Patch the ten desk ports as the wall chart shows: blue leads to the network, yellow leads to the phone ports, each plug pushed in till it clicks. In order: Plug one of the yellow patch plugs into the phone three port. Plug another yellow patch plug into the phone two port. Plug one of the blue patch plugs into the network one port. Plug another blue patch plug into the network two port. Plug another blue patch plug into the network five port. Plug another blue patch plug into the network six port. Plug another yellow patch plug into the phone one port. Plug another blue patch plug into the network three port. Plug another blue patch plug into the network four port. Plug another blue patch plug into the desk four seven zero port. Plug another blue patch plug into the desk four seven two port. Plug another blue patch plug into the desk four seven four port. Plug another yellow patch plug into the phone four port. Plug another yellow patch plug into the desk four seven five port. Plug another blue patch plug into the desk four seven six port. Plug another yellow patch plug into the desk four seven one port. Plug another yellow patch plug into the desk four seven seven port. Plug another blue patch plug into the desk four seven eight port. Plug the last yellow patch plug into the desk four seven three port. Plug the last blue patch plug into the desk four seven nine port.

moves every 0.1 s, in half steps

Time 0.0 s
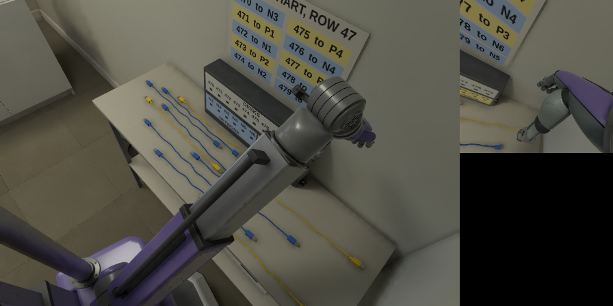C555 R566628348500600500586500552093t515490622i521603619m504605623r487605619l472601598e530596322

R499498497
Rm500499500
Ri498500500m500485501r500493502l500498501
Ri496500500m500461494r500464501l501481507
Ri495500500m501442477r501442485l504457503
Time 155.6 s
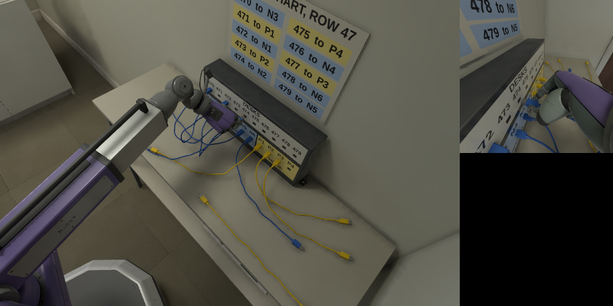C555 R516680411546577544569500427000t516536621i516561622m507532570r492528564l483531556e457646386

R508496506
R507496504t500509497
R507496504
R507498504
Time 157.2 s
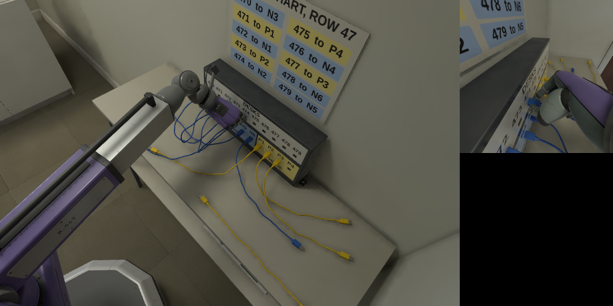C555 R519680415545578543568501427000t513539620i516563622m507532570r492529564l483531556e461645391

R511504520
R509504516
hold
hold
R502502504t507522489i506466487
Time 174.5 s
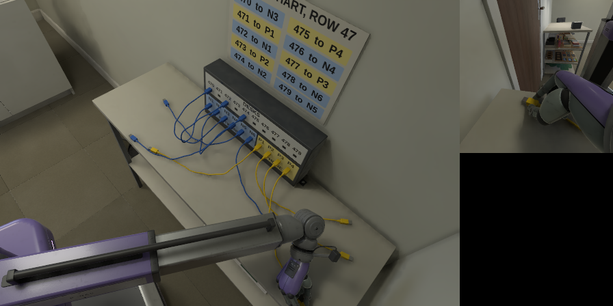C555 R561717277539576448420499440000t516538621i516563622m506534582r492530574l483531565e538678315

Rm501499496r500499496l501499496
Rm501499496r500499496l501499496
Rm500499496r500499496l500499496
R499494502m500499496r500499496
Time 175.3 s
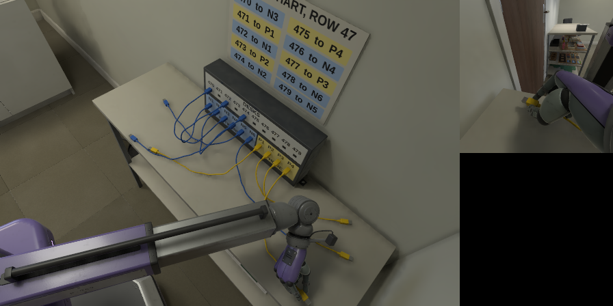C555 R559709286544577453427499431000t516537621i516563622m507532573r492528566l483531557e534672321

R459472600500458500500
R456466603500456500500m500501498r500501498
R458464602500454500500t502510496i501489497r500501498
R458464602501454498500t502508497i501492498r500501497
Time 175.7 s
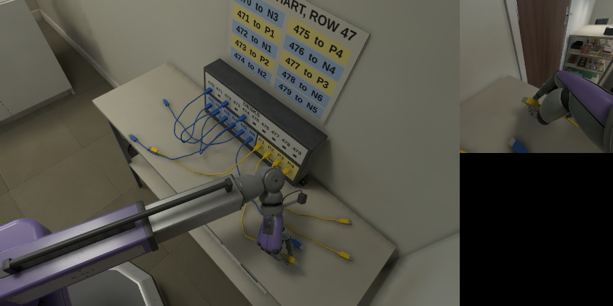C555 R551703308557576469453499412000t516537622i516563622m507533570r492529565l483531557e513666337

R459464603501456498500t502510496i501490498
R458464605500456500500t501508497i501492498m500500499l501500500
R458464605500456500500t502510497i502489498
R459464600502456501500t502512496i502487497
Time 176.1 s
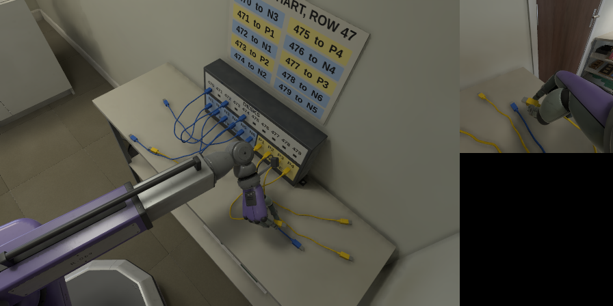C555 R542695331563576488483499401000t516537622i516562622m507533570r492529564l483531556e494660349

R461466600502456501500t502514494i502486496
R463466601501454498500t502517493i502484496
R463466601501456498500t503519492i503482495
R462466602502456501500i503480494
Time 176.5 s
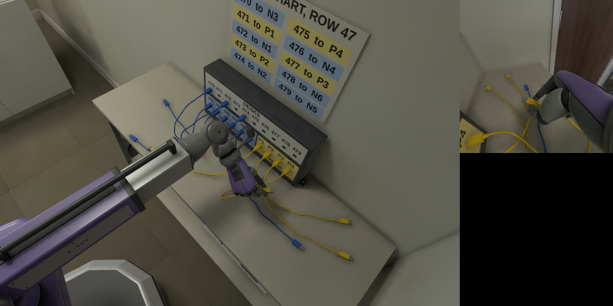C555 R534688354564577509515499401000t517537622i516562622m507533570r492529564l483531556e478654358

R464466603502454501500t503519491i503481494
R463466601503454499500
R464464599501456498500
R464460599501456498500
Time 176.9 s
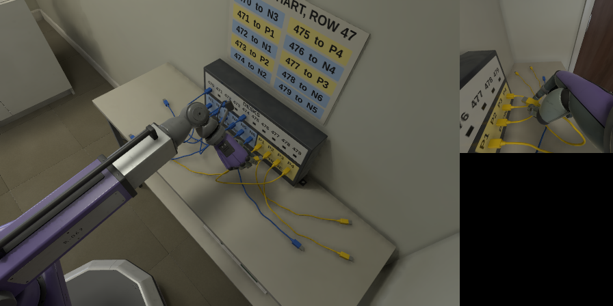C555 R526681376558577528546499411000t517538621i516562622m507533570r492529564l483531556e466648366

R464460599502454501500
R467464596502456501500
R479478587503464499500
R495498572503474499500
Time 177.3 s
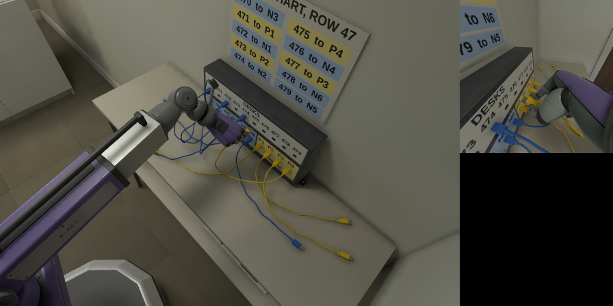C555 R520676397547577544568499427000t517538621i516562622m507533570r492529564l483531556e459643372

R509516547502484501500
R515524525
R512516508t502515494i503483496
Rt501509497i502490498
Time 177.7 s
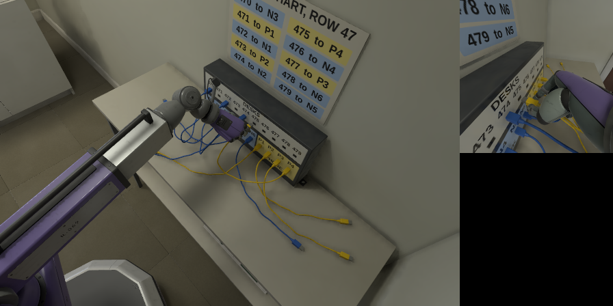C555 R522679402545577546572500431000t517538621i516562622m507533570r492529564l483531556e462646377

R501498496t500507498i501492498
hold
Rt501509497
Ri501493499
R501498496
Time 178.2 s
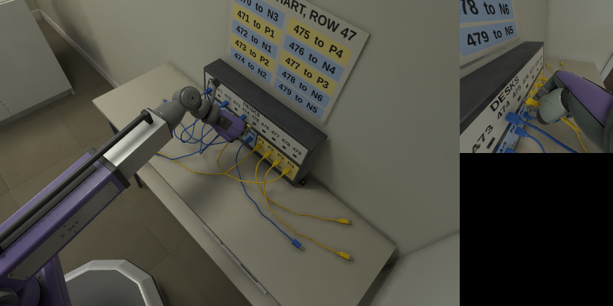C555 R522679402545577546572500430000t517536622i516562622m507533570r492529564l483531556e462646376

hold
R501498496
hold
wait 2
R504498501496498502500
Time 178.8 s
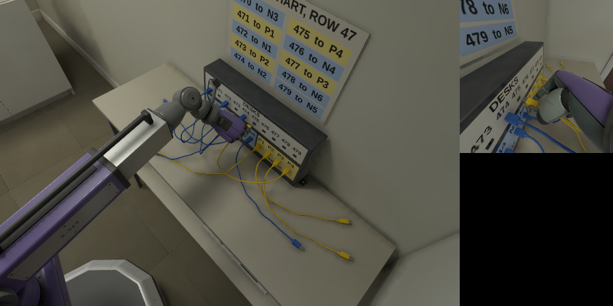C555 R522679402545577546572500430000t517536622i516562622m507533570r492529564l483531556e462646376

R509498504492494504500
R511496505494494505500
R510496507
R509498508
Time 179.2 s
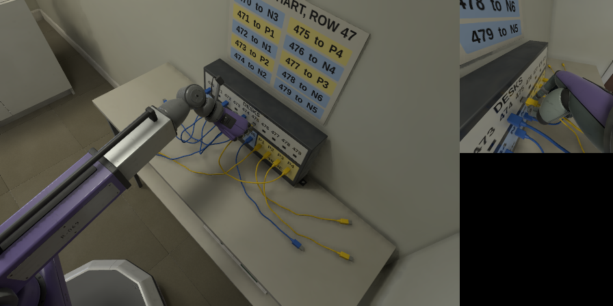C555 R524679403541580544574499433000t517536622i516562622m507533570r492529564l483531556e465644378

R508500506
R505498503
Rt503512495i501491498
Rt504514494i502489497
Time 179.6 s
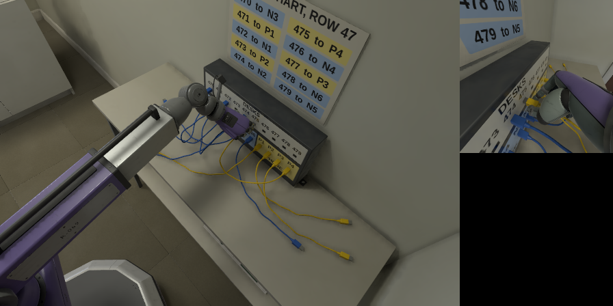C555 R525679405541580544574499433000t516537622i516562622m507533570r492529564l483531556e466644379

Rt504516494i502487497
Rt503517493i502484495
Rt504518492i503481494
Ri503480494
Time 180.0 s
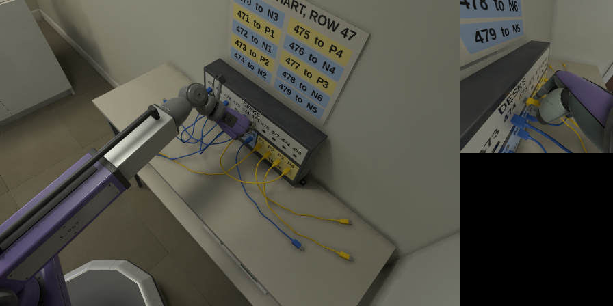C555 R525679405541580544574499433000t517538621i516562622m507533570r492529564l483531556e466644379

R502500501t504523489i504476492m500500501l500500501
R503500507t505529484i506469488
R505502513t505530484i506468487
R508502517i506467486
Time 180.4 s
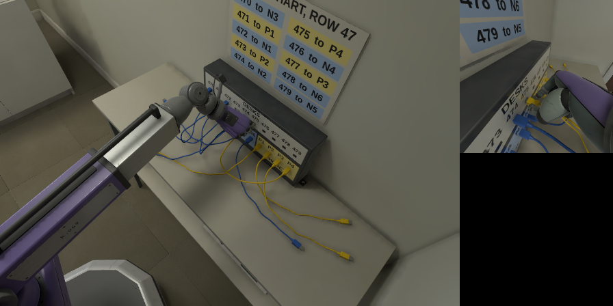C555 R525680406541580544574499432000t517539621i516563622m507533570r492529564l483531556e466645380

R511502520500498500500m500500499
R514504522
R514504522
Rt505529484
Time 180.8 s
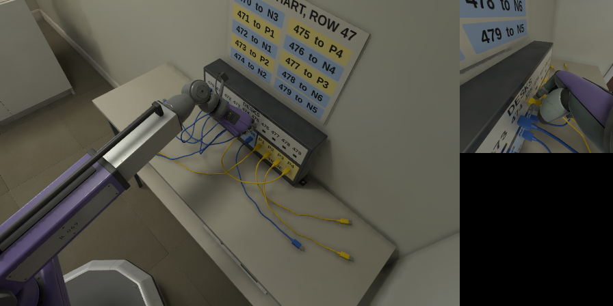C555 R527680407541580543574499432000t513541620i515565623m507533570r492529564l483531556e468645383

R510504517
hold
hold
R502502504t507526486i506466487
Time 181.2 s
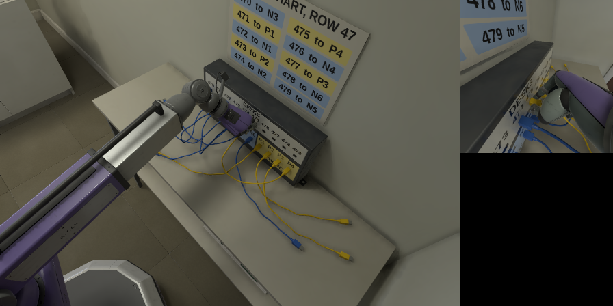C555 R527679407541580543574499432000t512541620i515565623m507533570r492529564l483531556e468645383

R498500496t505519491i504475492r500500499
R498500496t501507497i501491498r500500499
Rt499500500i500501500r499500500
Rt499500500r499500500
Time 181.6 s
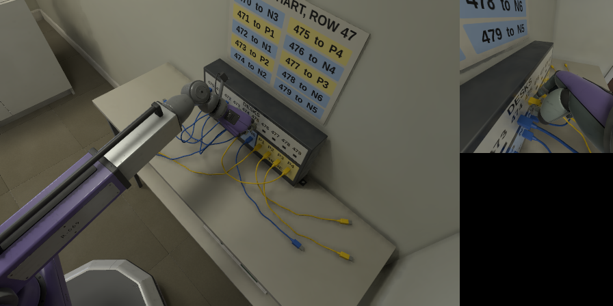C555 R526680407541580544574499433000t513540621i515568623m507533570r492529564l483531556e467644382

R499500497500500500500t499499500i500501500r500500499
R499500497r500500499
Rt499497499i500502500
Rt500491500i500505500m500500504r500500503l500500504
Rt502488501i500505500m500501507l500500505
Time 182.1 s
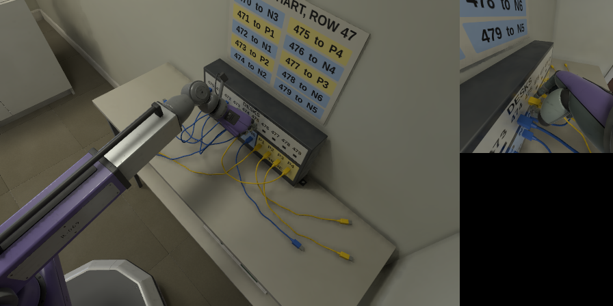C555 R526680407541580544574499433000t512536620i515570623m507533570r492529565l483531557e467645382

Ri500502500m499502512r499501509l500500505
Rt502495501i500499500m499502507l500501508
R503498495t502496501i500497500m500502506l500501505
R504494491t501498501i500501500m500502507r500502506l500501508
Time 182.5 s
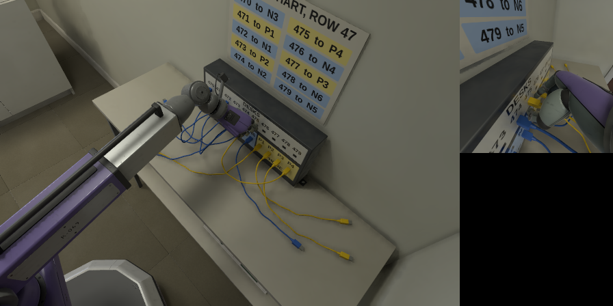C555 R527680407541580544574499433009t515529621i515571623m506534581r491530574l482531565e468645381

R492472480500498500500i500498500m500502506
R475452469500494500500i500497500
R450456471502480501500
R427474479502464501500t500501500i499500500
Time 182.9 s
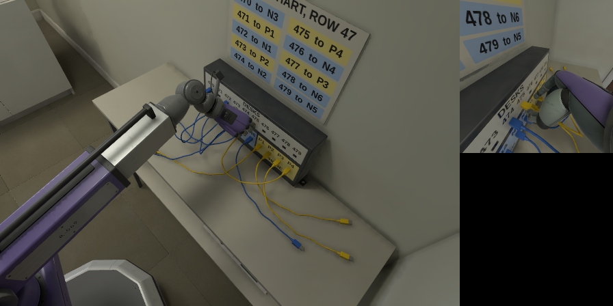C555 R522673402538580547578499438010t515528622i515569623m506536587r492532578l482532570e463639374

R411498495503452499500t500507498i500496499m500499499r500499498l500500499
R406516511504444501500t500501500i500499500m500500501r500500499l500501501
R405522523503442502500t500501500i500498500m499500500l500501501
R408516525503440502500t501504499i501494499m500499498r500499498l501500499
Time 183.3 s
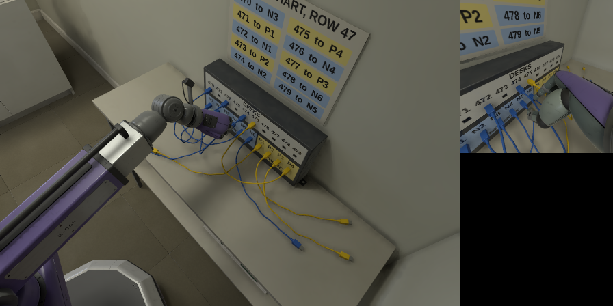C555 R502675405517579558596500471006t515530621i515567623m506536587r492532578l482532570e450641361

R409510523503440502500t500498501i500501500m500501500r499500500l500500501
R408510522503440502500i500502500m500500501
R407520524503440502500r500500501
R408528525503438502500t500498500
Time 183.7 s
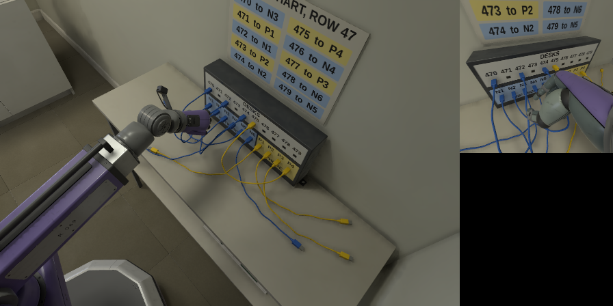C555 R481678410491578561599501513008t515529622i515567623m506536587r491531578l481532571e443644353

R407528526503438502500
R407526526503440502500
R405540525503440502500
R404552524503440502500
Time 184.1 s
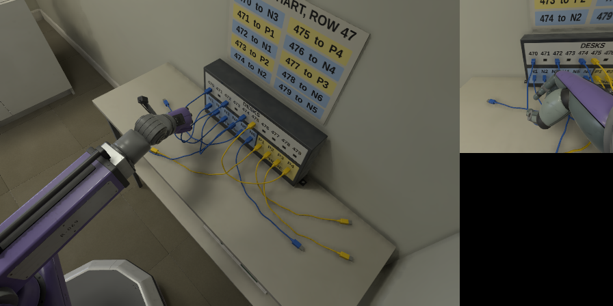C555 R460685415466577553585501553008t515528622i515567623m506536587r491531579l481532571e440650351

R402554523503438502500
R402546523502438501500
R408552522502442501500
R418562522502448501500
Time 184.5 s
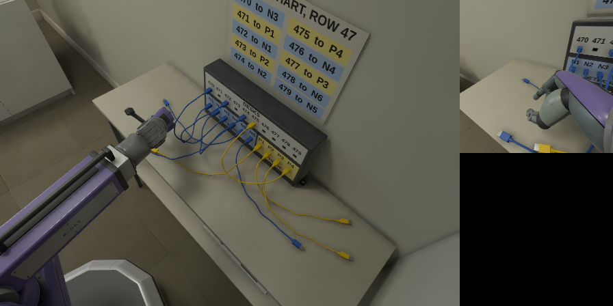C555 R439696420447577535555500583008t515528622i515567623m506536587r491531579l481532571e439660356

R437562518502460501500
R459550514502474501500
R479528505501486503500
R494510501499494502500
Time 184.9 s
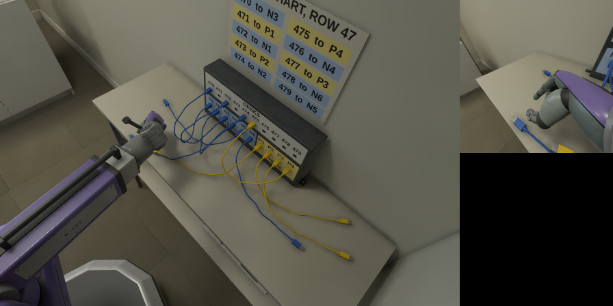C555 R429707422440576524537499593008t515528622i515567623m506536587r491531579l481532571e438668362

R501500498
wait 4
R500498500
hold
hold
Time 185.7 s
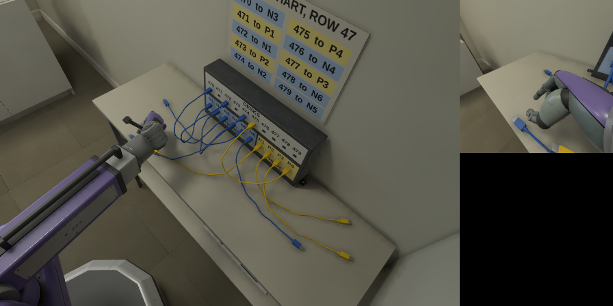C555 R429707423440577523536500593008t515528622i515567623m506536587r491531579l481532571e438669363

hold
R482508483
R467518470
R465526469
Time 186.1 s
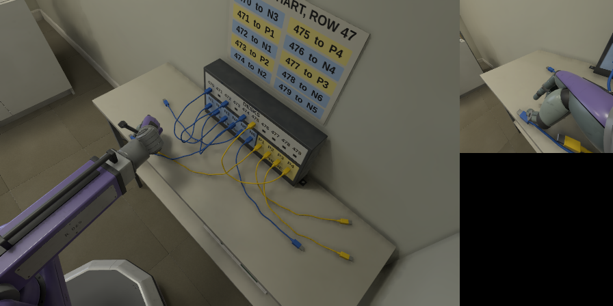C555 R425710419440577523536500593008t515528622i515567623m506536587r491531579l481532571e435670360

R471530478t500502500i500502500
R480532487i500499500
R488530489500498500500
R495518494i500499500
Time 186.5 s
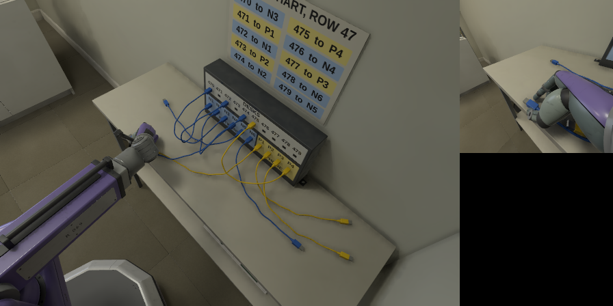C555 R421716416440576523536500593006t515530622i515566623m506536587r491531579l481532571e431675357

hold
Rt500505499i500498500m500500499r500500498l501500499
Rt501511497i501492499m501498496r500499496l502499497
Rt501517494i502485496l502499496
